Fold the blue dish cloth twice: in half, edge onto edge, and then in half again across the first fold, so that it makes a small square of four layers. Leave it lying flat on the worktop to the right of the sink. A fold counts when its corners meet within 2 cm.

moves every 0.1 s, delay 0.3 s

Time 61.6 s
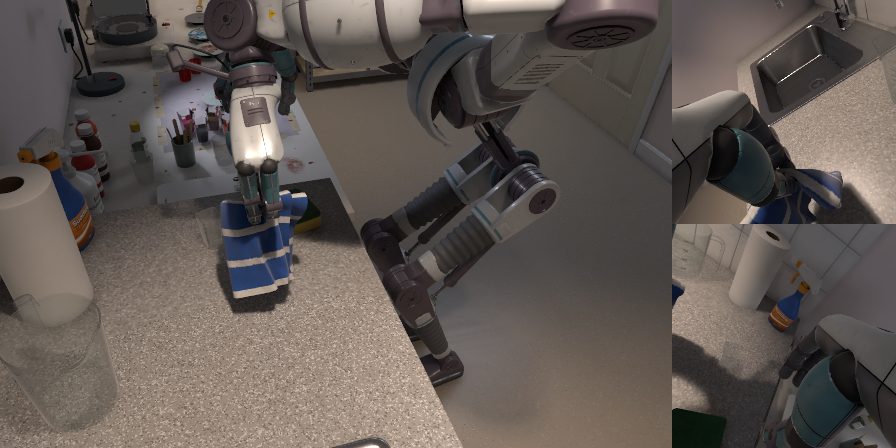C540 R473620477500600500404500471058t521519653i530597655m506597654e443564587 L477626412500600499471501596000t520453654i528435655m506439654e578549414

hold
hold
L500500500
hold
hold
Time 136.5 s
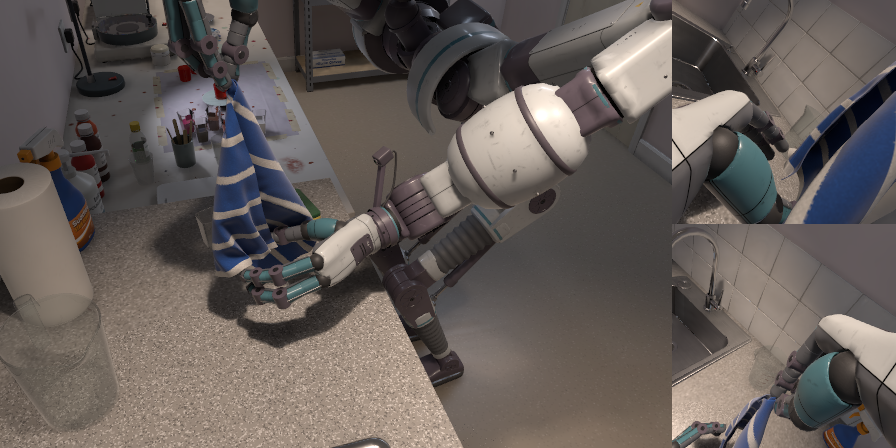C540 R472571405504599489421497439000t520551652i531565655m506559651e476560535 L478642404405526515516499599069t521487653i530398655m505397655e617557419

R501504500e500495505
Re501496503
R500500500
hold
hold
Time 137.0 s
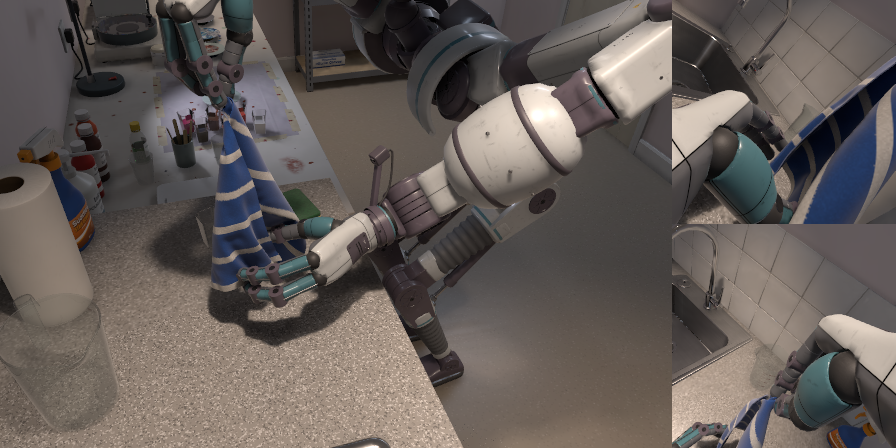C540 R471576405505599488421496439000t520551652i531565655m506559651e475557538 L477642404405526516516500599069t521487653i530397655m505397655e617557418

hold
hold
hold
hold
hold
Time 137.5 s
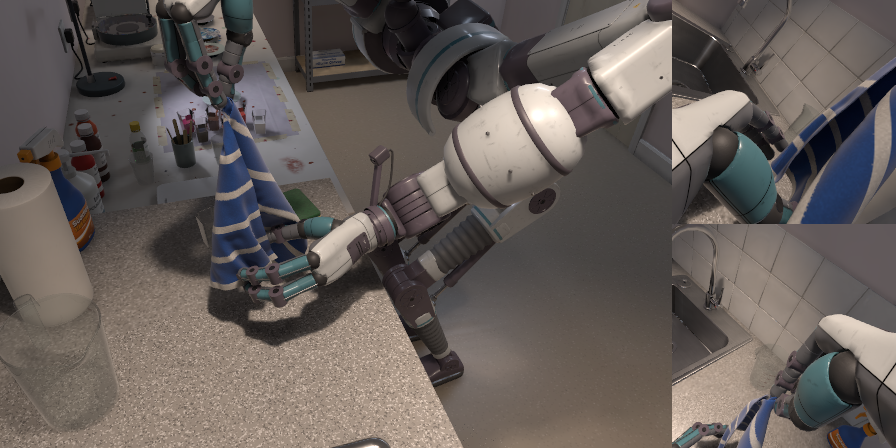C540 R471576405505599488421496439000t520551652i531565655m506559651e475557538 L477642404405526515516500599069t521487653i530397655m505397655e617557418

hold
hold
hold
hold
hold
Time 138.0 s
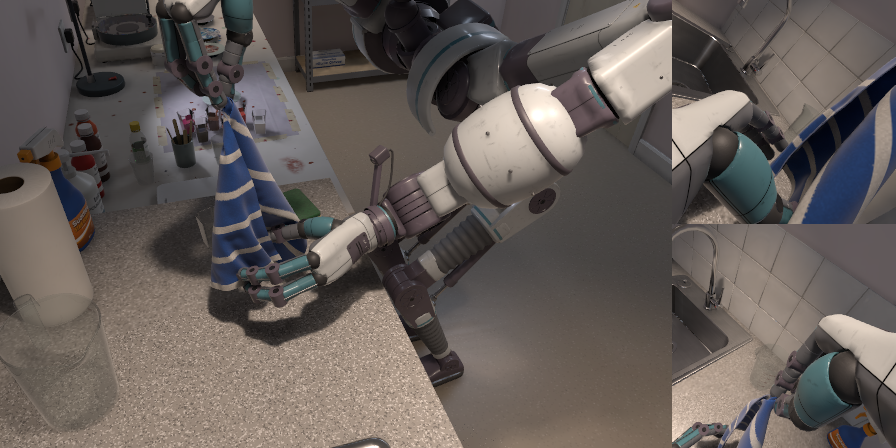C540 R471576405505599488421496439000t520551652i531565655m506559651e475557538 L478642404405526515516500599069t521487653i530397655m505397655e617557418

hold
hold
hold
hold
hold
hold
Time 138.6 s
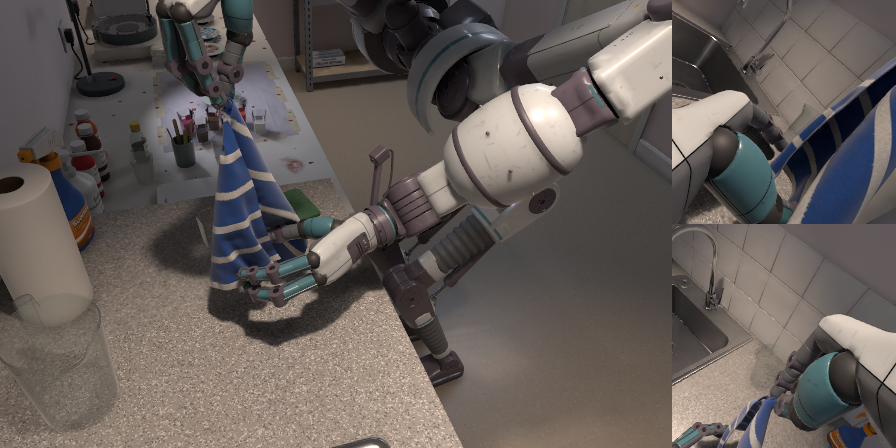C540 R471576405505599488421496439000t520551652i531565655m506559651e475557538 L478642404405526515516500599069t521487653i530397655m505397655e617557418

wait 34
R499500500 L499499500t500495500i500502500m500503500
R498500499 L498499500t500492500i500505500m500506500
R496500499 L498499501t500489500i500509500m500509500
R496501499 L498498501t500488500i500510500m500511500
R495500499 L497497501t500490500i500511500m500511500
R495500499 L497497501t500491500i500511500m500511500
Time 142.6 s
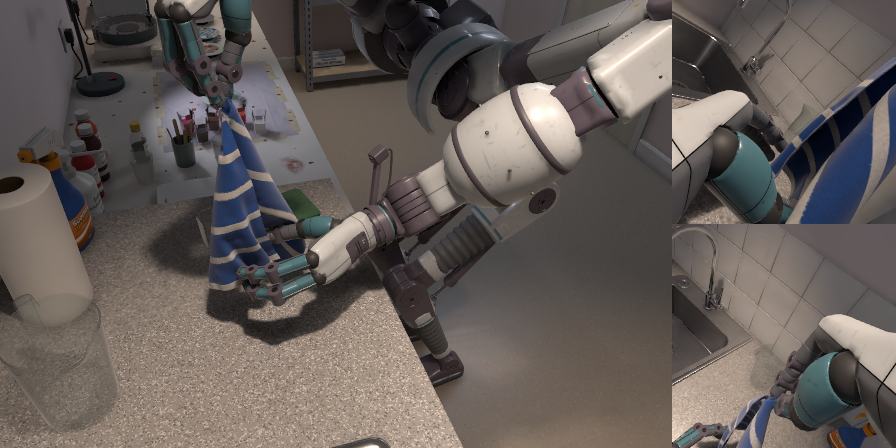C540 R470576405505599488421496439000t520551652i531565655m506559651e475557538 L477642404405526515516500599061t522482653i530401655m505401655e616557418

R495500498 L497498500t500491500i500511500m500511500
R494500498 L497498500t500491500m500505500
R494500498 L497498500t500497500i500506500m500505500
R494500499 L497497501t500497500m500503500
R495500499 L497497501t500491498i500509498m500505499
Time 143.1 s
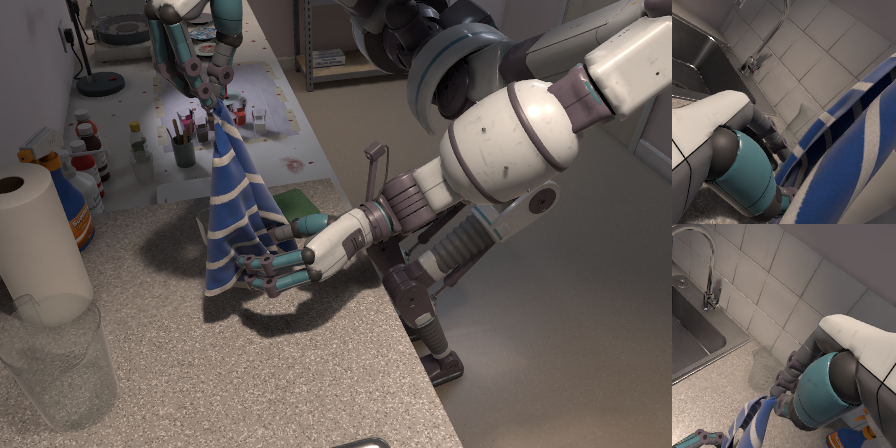C540 R467576404505599488421496439000t520551652i531565655m506559651e475558537 L476641405405526515516500599029t522467654i530417655m505417655e615556418

R495499499 L498497501t501481494i500515495m501507497
R496500499 L498498500t501482495m501507498
R497500499 Lt501493498i500505499m500504499
Lt500502501i500499501m500500501
R499500500 Lt500504501i500499501
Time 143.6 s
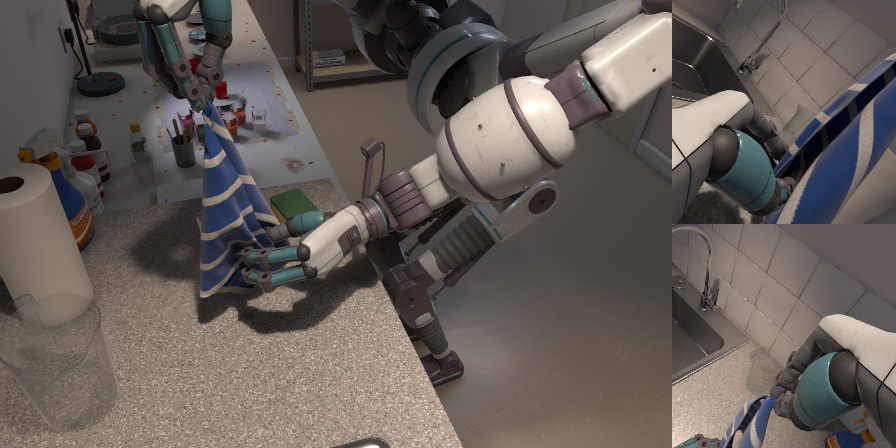C540 R465576403505599488421496439000t520551652i531565655m506559651e475559536 L474639405405526515516500599004t522452650i530431652m506425653e615555419

Lt500505502i500498501
Lt499505502
Li500498501m500500501
Lt500502501
hold
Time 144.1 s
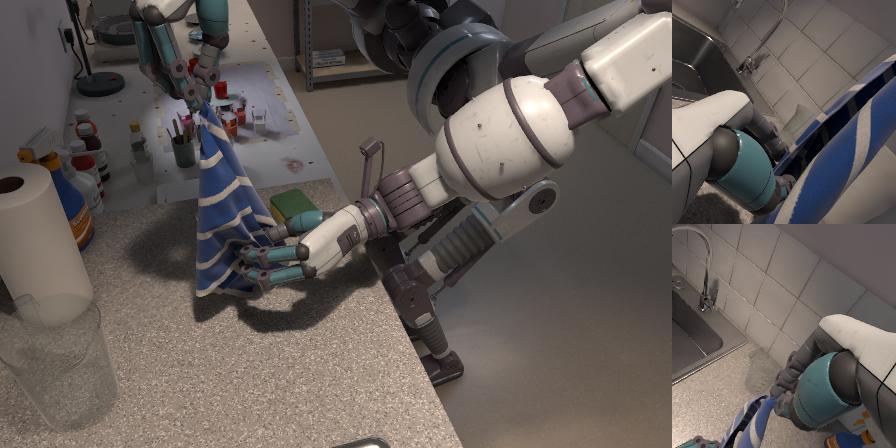C540 R464576403505599488421496439000t520551652i531565655m506559651e475559536 L474639405405526515516500599006t522455652i530430653m506426653e614555419

hold
Lm500501500
hold
hold
hold
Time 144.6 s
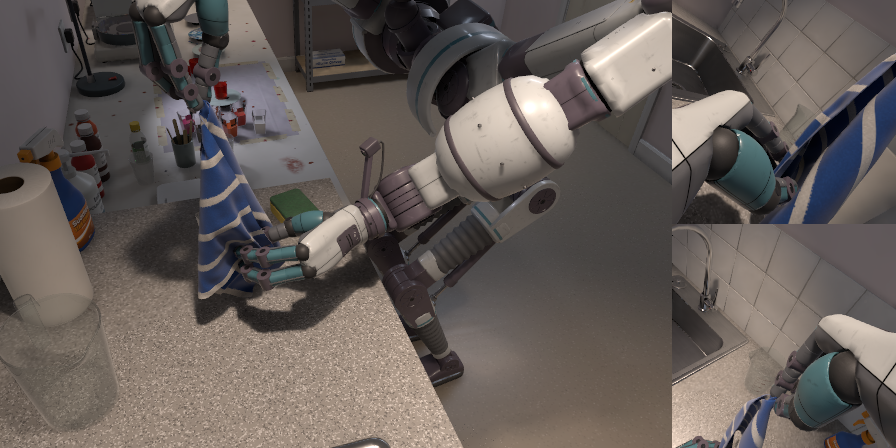C540 R464576403505599488421496439000t520551652i531565655m506559651e475559536 L474639405405526515516500599009t522457653i530429654m506426654e614555419

Lt500501500
hold
hold
hold
hold
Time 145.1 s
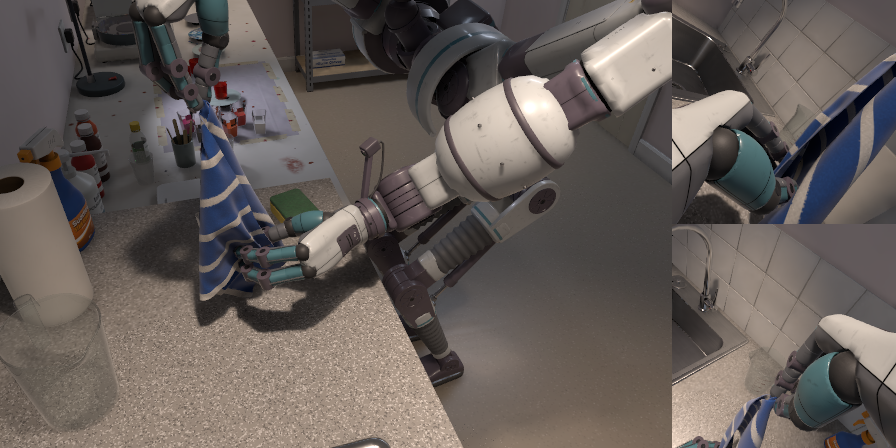C540 R464576403505599488421496439000t520551652i531565655m506559651e475559536 L474639405405526515516500599009t522458653i530429654m506427654e614555419

hold
hold
hold
hold
hold
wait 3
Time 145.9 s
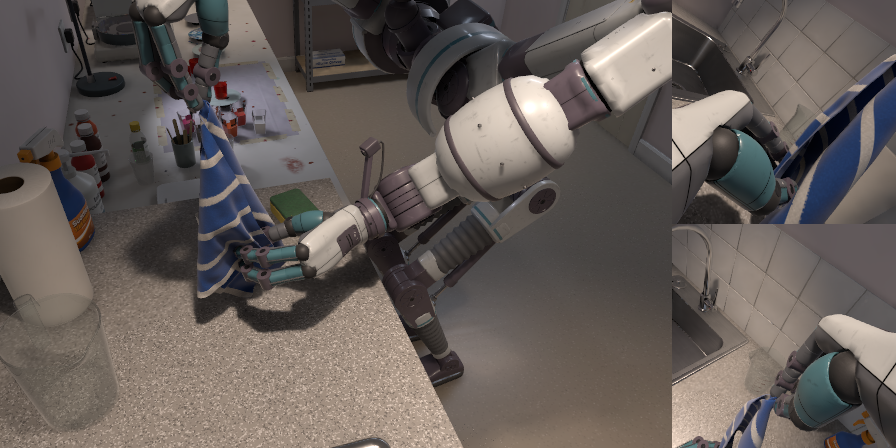C540 R464576403505599488421496439000t520551652i531565655m506559651e475559536 L474639405405526515516500599010t522458653i530429654m506427654e614555419

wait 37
Li500499501m500499500
Lt500504500i500495501m500496500
Lt500508500i500490500m500491500
Lt500509500i500488500m500490500
hold
hold
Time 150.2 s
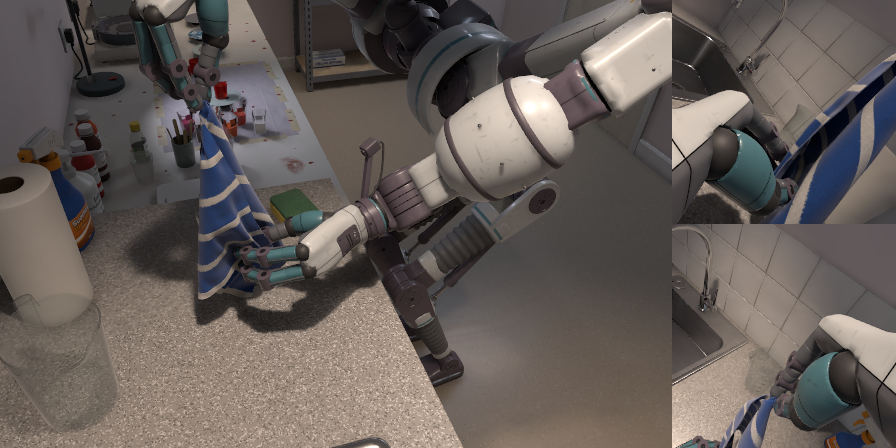C540 R464576403505599488421496439000t520551652i531565655m506559651e475559536 L474639405405526515516500599014t522460653i530426655m506425654e614555419

hold
hold
R499500500
R497500500
R495500501 L500499500
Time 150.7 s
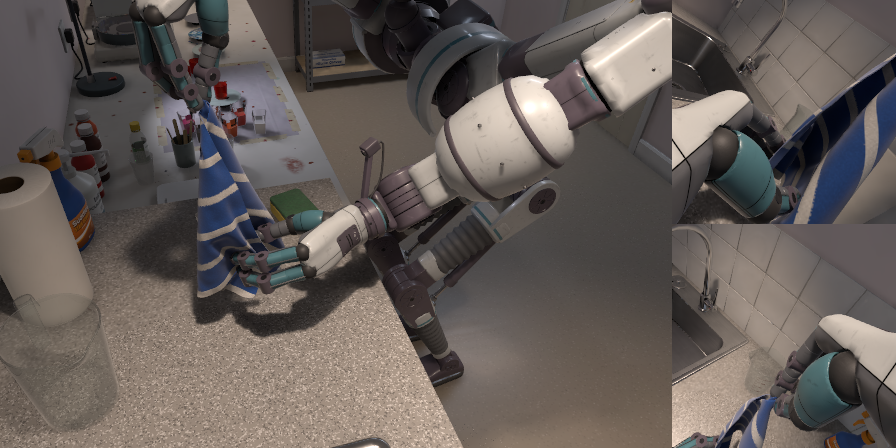C540 R464576403505599488421496439000t520551652i531565655m506559651e475559536 L474639405405526515516500599031t521468653i530416655m506416654e614555419

R493500501
R491500501
R490500501
R489500501 L499499500
R489500501
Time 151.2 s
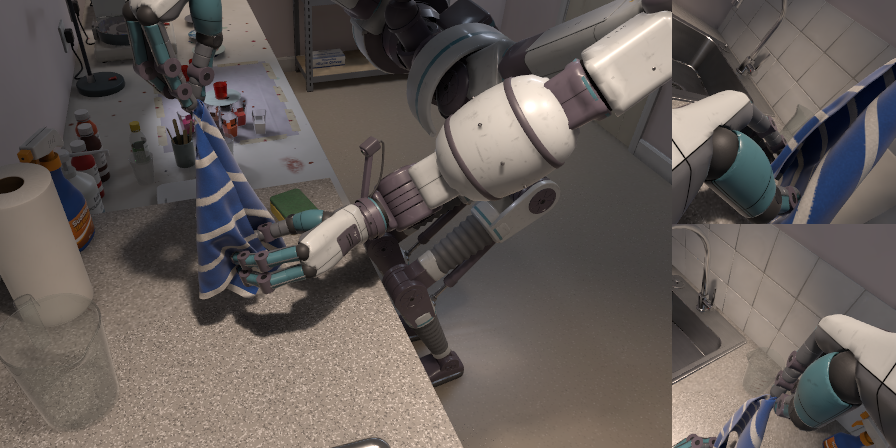C540 R462576403505599488421496439000t520551652i531565655m506559651e475559536 L474639405405526515516500599031t521468653i530416655m506416654e614555419

R491500501
R493500501
R495500500
hold
hold
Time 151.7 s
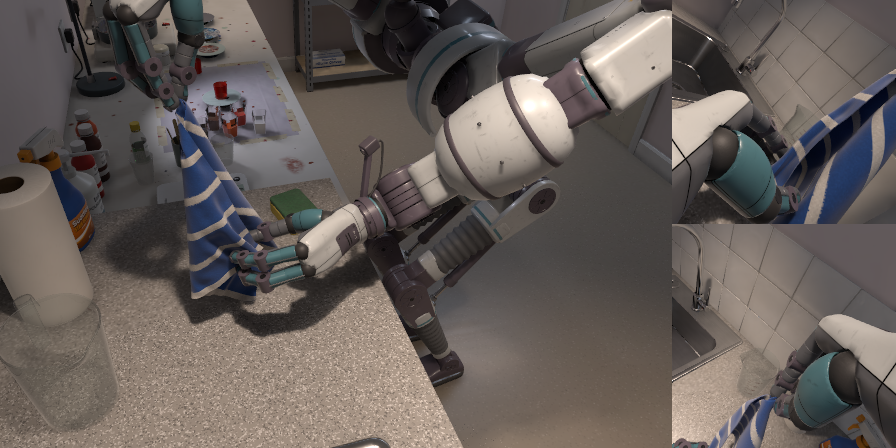C540 R456576403505599488421496439000t520551652i531565655m506559651e473561536 L474639405405526515516500599031t521468653i530416655m506416654e614555419

R500499500
hold
hold
hold
hold
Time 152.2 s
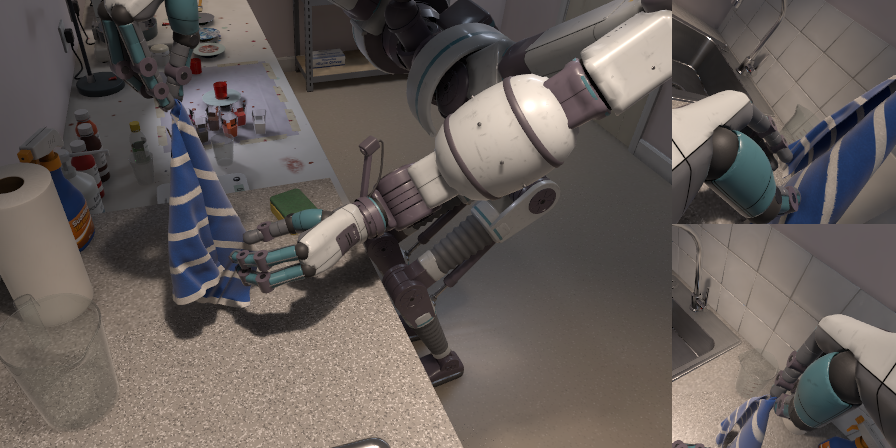C540 R455576403505599488421496439000t520551652i531565655m506559651e473561536 L474639405405526515516500599031t521468653i530416655m506416654e614555419

hold
hold
hold
hold
hold
